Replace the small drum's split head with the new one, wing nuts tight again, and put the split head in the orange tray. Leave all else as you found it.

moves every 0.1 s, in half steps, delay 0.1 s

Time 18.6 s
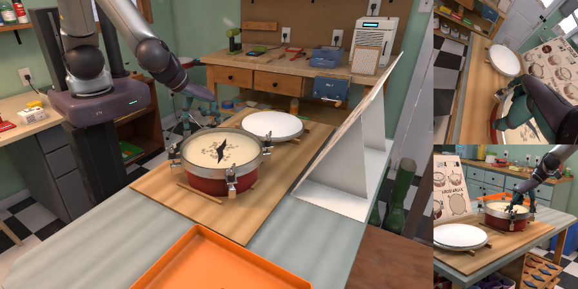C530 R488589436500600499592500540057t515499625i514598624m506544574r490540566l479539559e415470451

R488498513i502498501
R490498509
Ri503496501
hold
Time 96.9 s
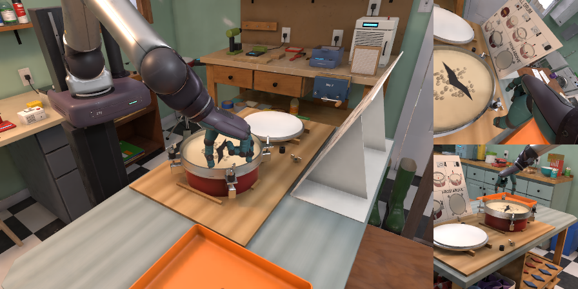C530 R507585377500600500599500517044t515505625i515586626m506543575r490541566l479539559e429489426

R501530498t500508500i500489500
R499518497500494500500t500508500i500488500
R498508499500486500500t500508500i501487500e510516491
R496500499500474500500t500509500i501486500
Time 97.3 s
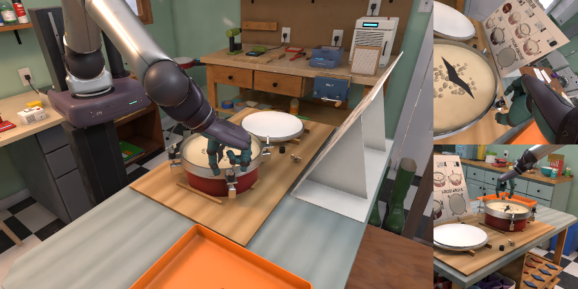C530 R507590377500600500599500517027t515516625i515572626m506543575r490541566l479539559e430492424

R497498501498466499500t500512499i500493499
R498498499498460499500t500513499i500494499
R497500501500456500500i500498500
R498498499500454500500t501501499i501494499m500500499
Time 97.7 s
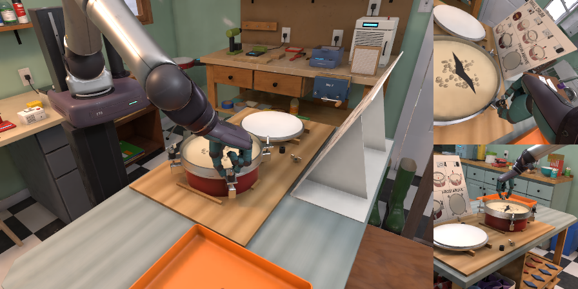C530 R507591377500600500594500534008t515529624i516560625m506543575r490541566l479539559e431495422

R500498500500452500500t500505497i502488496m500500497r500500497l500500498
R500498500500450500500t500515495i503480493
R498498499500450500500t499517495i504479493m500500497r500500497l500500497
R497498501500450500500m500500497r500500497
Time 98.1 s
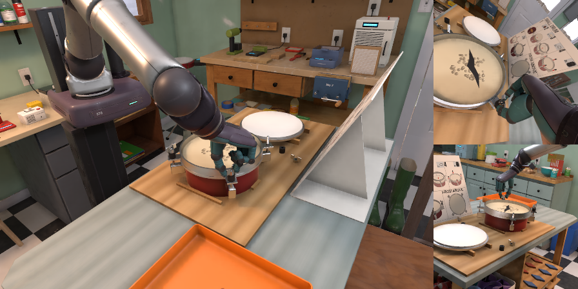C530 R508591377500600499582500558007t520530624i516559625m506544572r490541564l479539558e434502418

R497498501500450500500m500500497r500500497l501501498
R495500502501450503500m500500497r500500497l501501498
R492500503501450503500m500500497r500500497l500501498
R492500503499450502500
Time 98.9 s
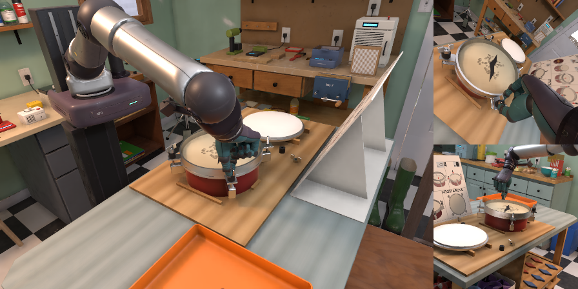C530 R508590377500600500539500592002t518533624i519556626m507544565r490541557l479541552e442518413

R494500500500484500500t503511497i500485494m500501499r499501499
R494500500500498500500t500504499i499495498m500500501r500501500l500499500
R494500500499514502500t499498500i500501500r500500501l500499501
R490500498500530500500t499496500i501503500
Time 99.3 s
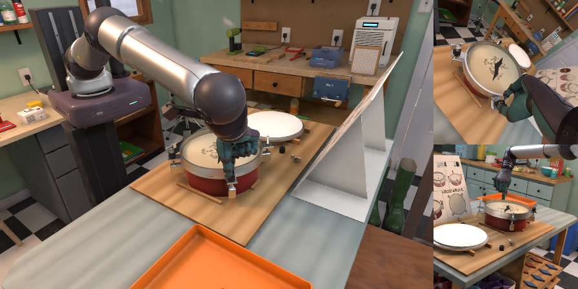C530 R507590377500600500528500596003t519533624i518557626m507544564r490542556l478541551e444521412

R488498497500540500500t500499500i501500500r500499500
R484496496500546500500t500498500i501501500
R483494495500550500500t500494500i500507499m500500501r500500501l501500501
R481494494500552500500t499481501i499521498m500500505r500498503l501498503e469442513
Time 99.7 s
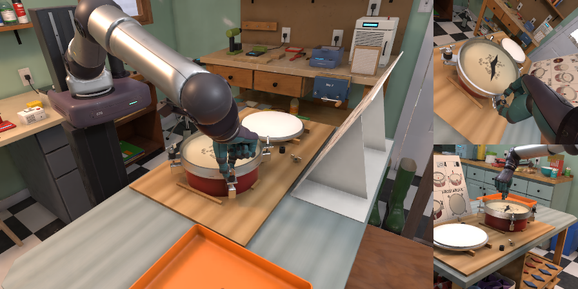C530 R506590377500600500546500589007t518531624i519561627m507544565r490541557l478541552e439515413

R481494494500552500500t498495500i497510498m500500506r500499506
R483494495498550499500t498488500i498516498m500500506l501498503
R483496495498550499500i497506500m500500505l500500502
R483496495498550499500t499480500i498515500r500500502l500500502
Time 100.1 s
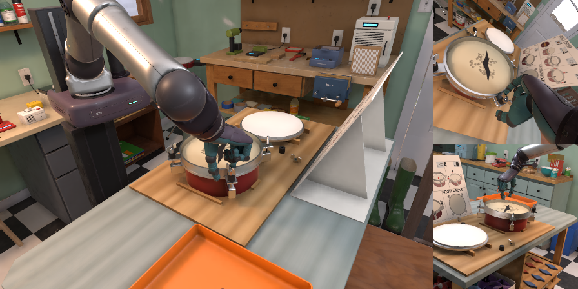C530 R504590376500600500569500572026t516519624i517577625m507543571r491540562l479538555e434505415

R482496497501550498500t500494500i499502501r500500502l500500502
R486496498501542498500t500488500i500510500
R487496499500534500500t500494500r500500502l500500502
R492498499500522500500
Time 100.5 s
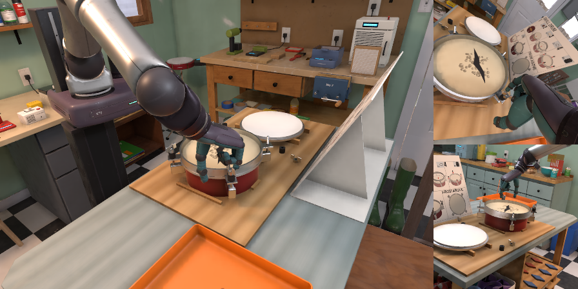C530 R501589375500600500587500550046t515505624i515588625m506543574r491540565l479538558e429497418

Ri500502500l500501501
hold
hold
hold
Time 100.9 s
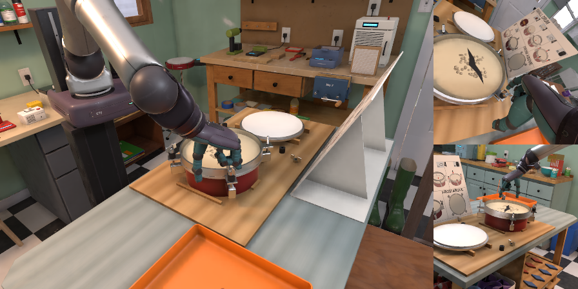C530 R500589375500600500591500541055t515499624i515594625m506543574r491540566l479539559e428495420

R495498502
R491498505
R487498506
R485498505
R483498504
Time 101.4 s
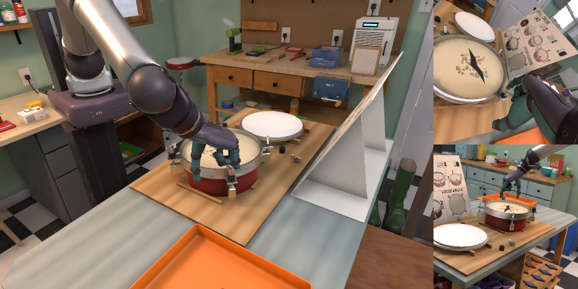C530 R499589375500600500591500542055t515499624i515594625m506543574r491540566l479539559e428494420

R483498506
R483498506
R483498504
R484498502
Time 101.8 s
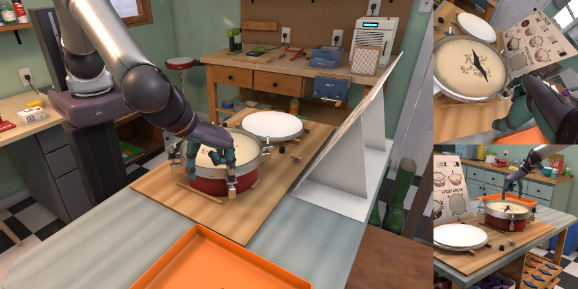C530 R497589376500600500591500542055t515499624i515594625m506543574r491540566l479539559e426493420

R483500500
R484498498
R483498493i500497501
R486498492i500495501
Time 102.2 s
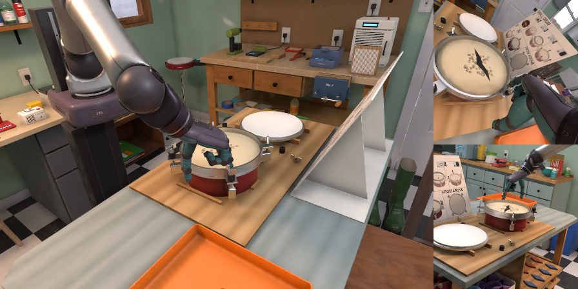C530 R495589376500600500591500542057t515499624i515598625m506543574r491540566l479539559e425492421

R487498488
R490498487i500493501
R491498485i500493501
R493498484i500493501
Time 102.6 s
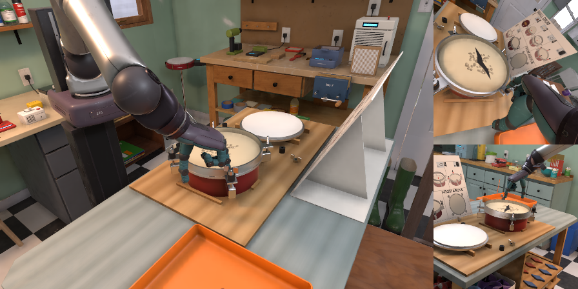C530 R493589374500600500591500542056t515499624i515597625m506543574r491540566l479539559e424493420

R495498481i500492501
R499500480
R502500479i498492501
R503500482
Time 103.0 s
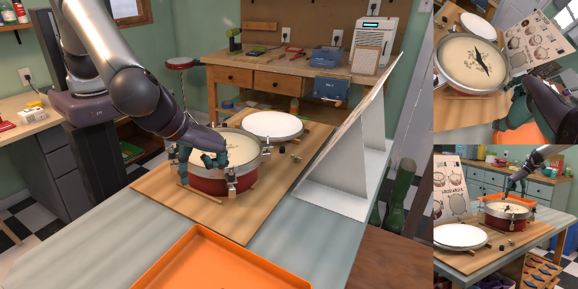C530 R493589372500600500591500542054t515499624i517593626m506543574r491540566l479539559e424494419

R506498485i497496500
R510498487i496499500
R513500490i496502500
R514500493i497504500
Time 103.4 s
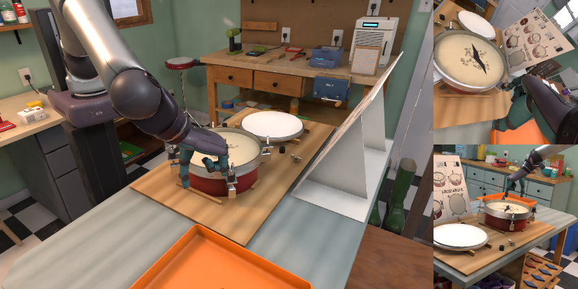C530 R494589369500600500591500542051t515499624i515587626m506543574r491540566l479539559e425496417

R514498497i498505499
R513496499i499506499
R514496502i500507498
R513498505i500507498
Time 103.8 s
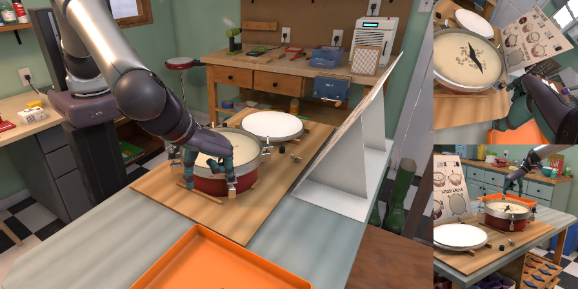C530 R497589368500600500591500542053t515499624i514589626m506543574r491540566l479539559e426497417

R513498510i500507498
R512498513i500507499
R509498516i501507499
R506498517
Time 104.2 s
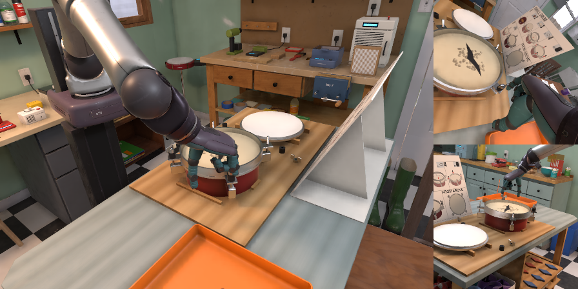C530 R499589369500600500591500542054t515499624i514593625m506543574r491540566l479539559e427498417

R503498520i501506499
R501498520i501504500
R498498521
R496500520i502501500
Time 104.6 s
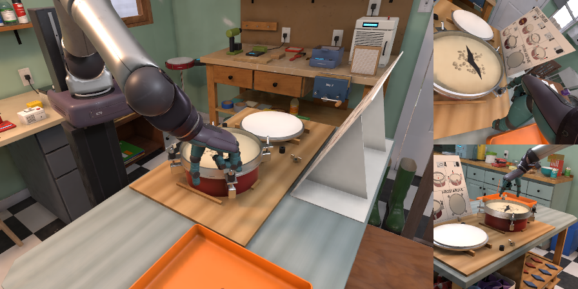C530 R500589372500600500591500541056t515499624i514597625m506543574r491540566l479539559e427496418

R493500519
R491500516i503500500
R490500515i502499501
R488498514i502498501
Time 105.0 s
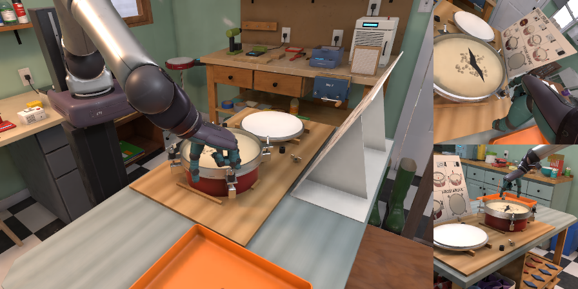C530 R499589374500600500591500541057t515499624i515598625m506543574r491540566l479539559e427495419

R487498512i502497501
R483500510i502496501e499494508
R483500506i501496501
R481498503i501495501
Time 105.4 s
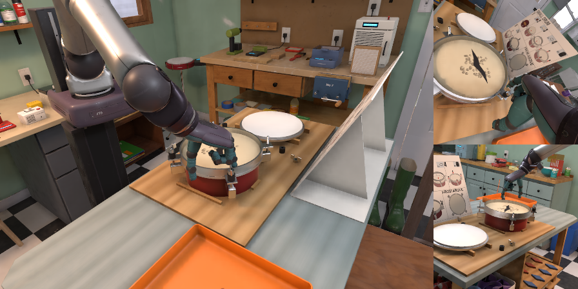C530 R497589376500600500591500541056t515499624i516597625m506543574r491540566l479539559e426493421

R484498498
R483498495i500495501
R484498491
R485498490i500494500
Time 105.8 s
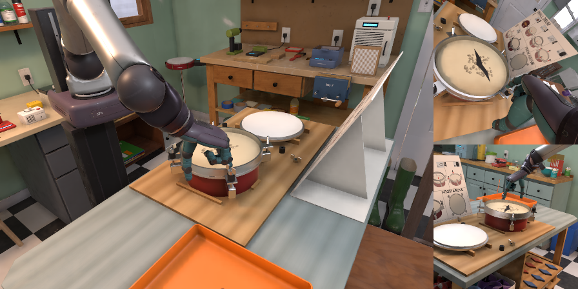C530 R495589376500600500591500542056t515499624i516596625m506543574r491540566l479539559e425492421

R487498488i500494500
R490498487i499494500
R493498486
R495498485
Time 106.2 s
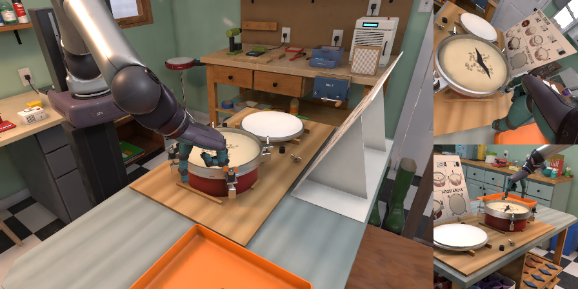C530 R493589374500600500591500542055t515499624i516594625m506543574r491540566l479539559e424493420

R500498485
R502498486i498496501
R503498486i498497501
R505498487
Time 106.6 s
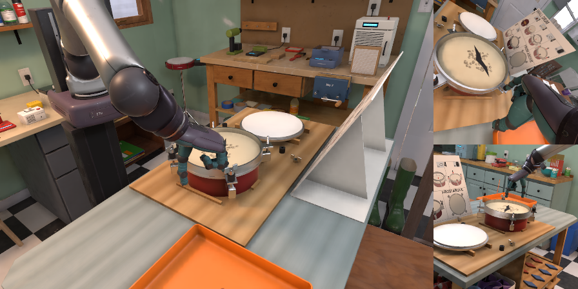C530 R493589372500600500591500542054t515499624i516592626m506543574r491540566l479539559e425494419

R508498486i498499500
R510498485
R513498488i497501499
R515498491i497503499
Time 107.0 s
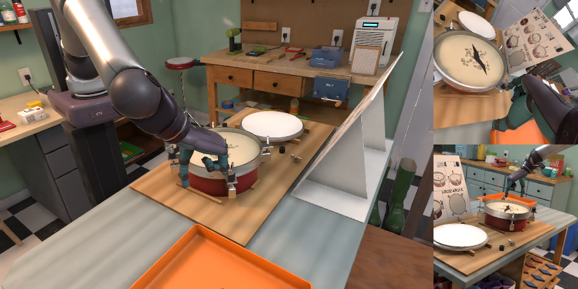C530 R494589369500600500591500542052t515499624i516589626m506543574r491540566l479539559e425496418

R516498498i498505499
R515498500i498506499
R516498502i499506499
R515498506i499507499
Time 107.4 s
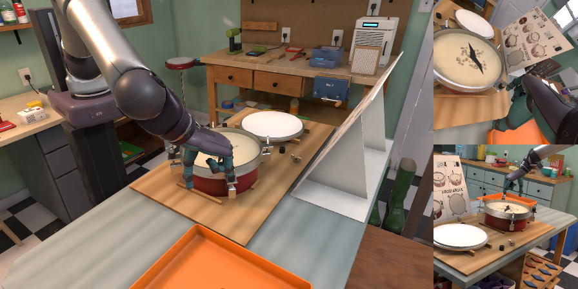C530 R497589368500600500591500542053t515499624i514590626m506543574r491540566l479539559e427497417

R513498510
R512496513i500507499
R510496517
R508496518i501506498
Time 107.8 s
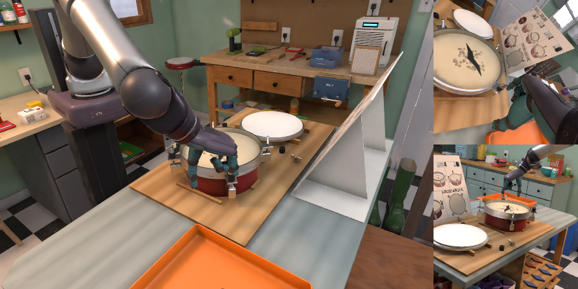C530 R499589369500600500591500541054t515499624i513593626m506543574r491540566l479539559e428498418

R505498519
R503498520i502505499
R501498520
R499498519
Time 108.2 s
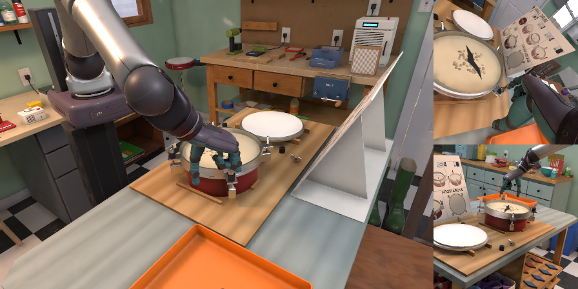C530 R499589371500600500591500541056t515499624i514597624m506543574r491540566l479539559e428496419

R494500519i502501500
R493498519
R490498515i503499501
R488498514i502498501
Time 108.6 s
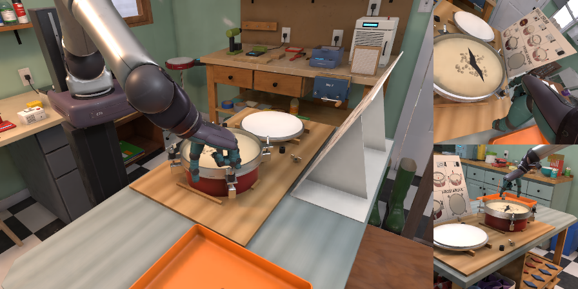C530 R499589374500600500591500541057t515499624i514598624m506543574r491540566l479539559e427495420

Ri502497501
Ri502496501
Ri502496501
Ri501495501
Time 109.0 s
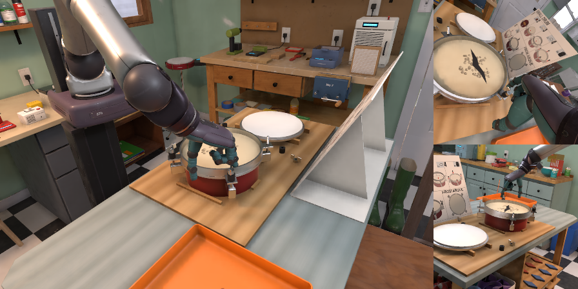C530 R498589375500600500591500541056t515499624i516597625m506543574r491540566l479539559e426493421

hold
Ri500495501
hold
Ri500495501
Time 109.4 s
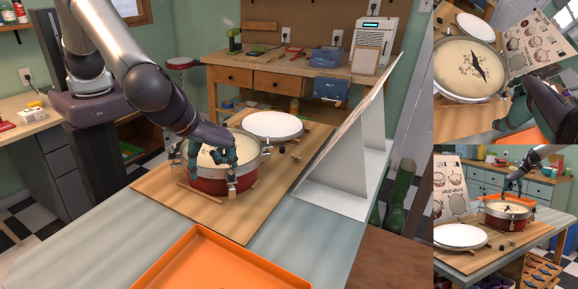C530 R498589375500600500591500541056t515499624i516596625m506543574r491540566l479539559e426493421

hold
R495498502
R490498503i500495500
R486500503
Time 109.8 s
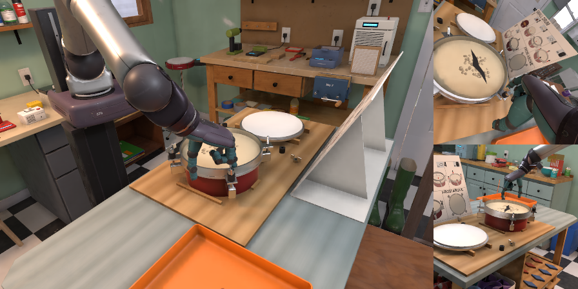C530 R498589376500600500591500542055t515499624i515595626m506543574r491540566l479539559e426493421

R481500503
R480498501
R481498499
R483498495
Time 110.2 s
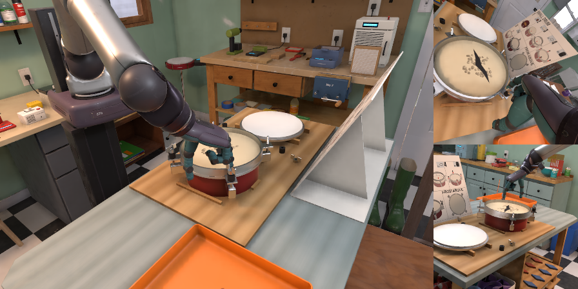C530 R495589376500600500591500541055t515499624i515594625m506543574r491540566l479539559e425493421

R485498494
R486498492
R487498488
R490498487i499495501
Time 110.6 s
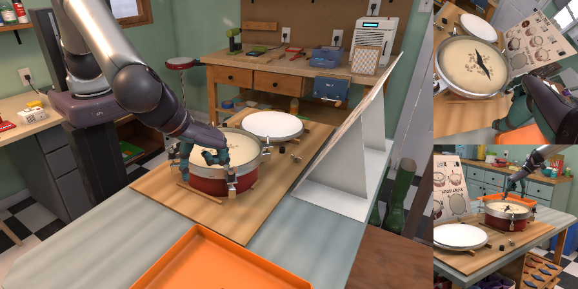C530 R494589375500600500591500542055t515499624i516594625m506543574r491540566l479539559e424492421

R493498484
R496498483
R497498481i499496501
R500498483
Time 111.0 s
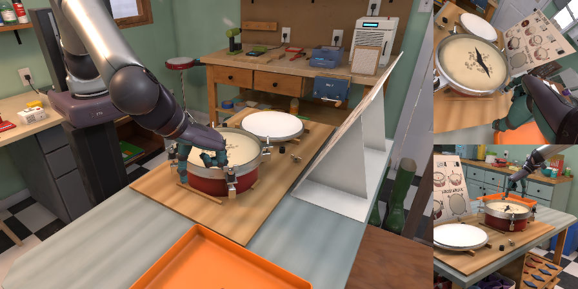C530 R493589373500600500591500542054t515499624i516593626m506543574r491540566l479539559e424493420

R502500484
R504500484i498498500
R506500485i498500499
R510498487i498501499
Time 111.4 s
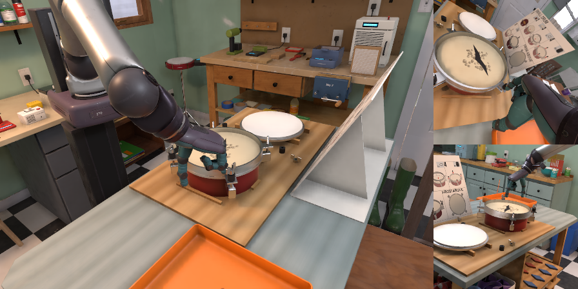C530 R493589370500600500591500542053t515499624i516590626m506543574r491540566l479539559e424495418

R511496489i498503499
R514496493i498504499
R513498494i498505499
R514498497i498505499
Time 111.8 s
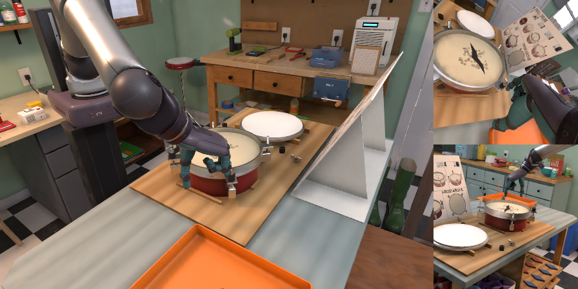C530 R495589369500600500591500542053t515499624i515590626m506543574r491540566l479539559e426497417

R514498502i499506499
R517498507i499506499
R515498510
R514498512i500506499
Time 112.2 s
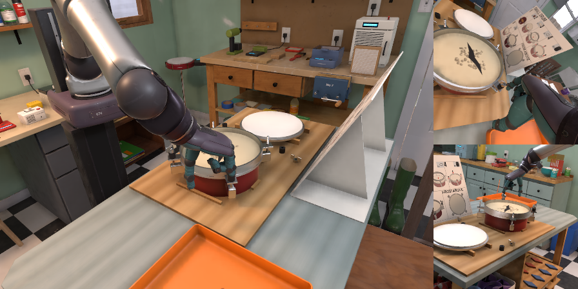C530 R497589368500600500591500542054t515499624i514592625m506543574r491540566l479539559e427498417

R511498515i500506499
R509498516
R507498520i501506499
R503498520
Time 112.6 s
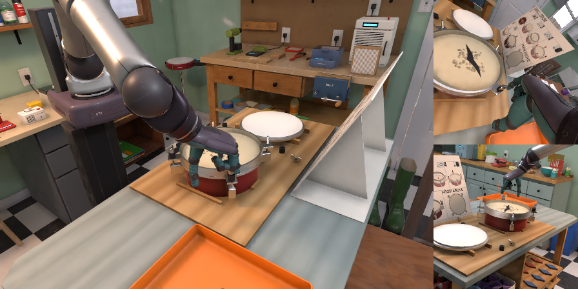C530 R499589370500600500591500541055t515499624i513594625m506543574r491540566l479539559e427497418

R500498522
R498498521i502503500
R494498521i502502500
R492498520i502500500
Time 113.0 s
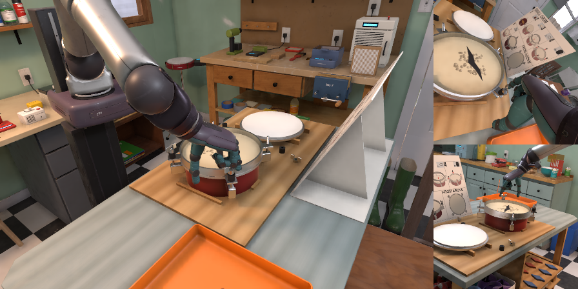C530 R499589373500600500591500541057t515499624i514598625m506543574r491540566l479539559e427496419

R489498517i502499500
R488498514i503498501
R486498514i503497501
R483498510i502496501e500490506
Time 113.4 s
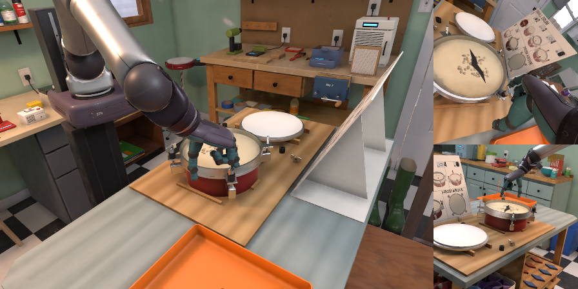C530 R498589375500600500591500541057t515499624i515598625m506543574r491540566l479539559e426494420

R483498506
R482498501i501496501
R483498500i501495501
R483498495i500495501
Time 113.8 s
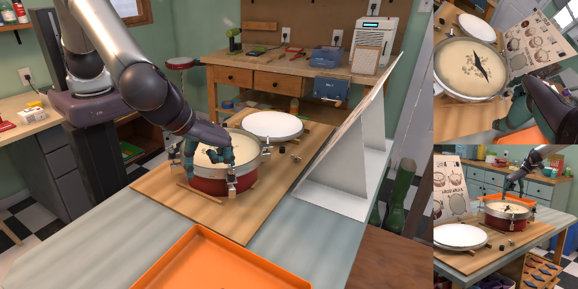C530 R496588376500600500591500541056t515499624i516597625m506543574r491540566l479539559e426492421

R483500493i500494501
R486500492
R487500488i500494501
R490498487i499494501
